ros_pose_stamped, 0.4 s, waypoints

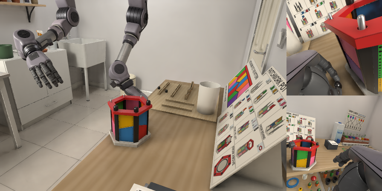R 349 12 182, -16 43 -89, 63 73 24, 96, tips 15 -12 123, 26 105 124, 5 106 125, -16 106 122, -40 102 103. L 210 298 15, 20 3 -98, 18 -98 1, 3, tips 15 -34 124, 22 -60 125, 5 -44 67, -11 -40 59, -27 -37 54. Base. Camera 865 594 426, -85 -35 -39, -39 92 2
right_pose: {position: {x: 0.3494, y: 0.0122, z: 0.1825}, orientation: {x: -0.315, y: -0.918, z: -0.184, w: 0.153}}
right_gripper: {position: 0.0960}
right_thumb: {thumb_x: 0.0151, thumb_y: -0.0120, thumb_z: 0.1231}
right_index: {index_x: 0.0259, index_y: 0.1055, index_z: 0.1244}
right_middle: {middle_x: 0.0050, middle_y: 0.1062, middle_z: 0.1253}
right_ring: {ring_x: -0.0161, ring_y: 0.1062, ring_z: 0.1217}
right_little: {little_x: -0.0397, little_y: 0.1020, little_z: 0.1032}
left_pose: {position: {x: 0.2102, y: 0.2977, z: 0.0151}, orientation: {x: -0.991, y: -0.090, z: -0.103, w: 0.006}}
left_gripper: {position: 0.0026}
left_thumb: {thumb_x: 0.0147, thumb_y: -0.0342, thumb_z: 0.1242}
left_index: {index_x: 0.0216, index_y: -0.0596, index_z: 0.1253}
left_middle: {middle_x: 0.0050, middle_y: -0.0439, middle_z: 0.0671}
left_ring: {ring_x: -0.0114, ring_y: -0.0401, ring_z: 0.0595}
left_little: {little_x: -0.0271, little_y: -0.0374, little_z: 0.0542}
base: {forward: 0.0000, left: 0.0000, turn_left: 0.000}

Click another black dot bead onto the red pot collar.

right_pose: {position: {x: 0.3496, y: 0.0125, z: 0.1827}, orientation: {x: -0.313, y: -0.918, z: -0.191, w: 0.152}}
right_thumb: {thumb_x: 0.0150, thumb_y: -0.0119, thumb_z: 0.1231}
right_index: {index_x: 0.0259, index_y: 0.1054, index_z: 0.1244}
right_ring: {ring_x: -0.0161, ring_y: 0.1062, ring_z: 0.1218}
left_pose: {position: {x: 0.2095, y: 0.2987, z: 0.0214}, orientation: {x: -0.991, y: -0.085, z: -0.102, w: 0.006}}
left_gripper: {position: 0.0003}
left_thumb: {thumb_x: 0.0161, thumb_y: -0.0402, thumb_z: 0.1227}
left_index: {index_x: 0.0206, index_y: -0.0545, index_z: 0.1238}
left_middle: {middle_x: 0.0050, middle_y: -0.0439, middle_z: 0.0646}
left_ring: {ring_x: -0.0114, ring_y: -0.0401, ring_z: 0.0586}
left_little: {little_x: -0.0272, little_y: -0.0388, little_z: 0.0521}
base: {forward: 0.0003, left: 0.0000, turn_left: 0.000}
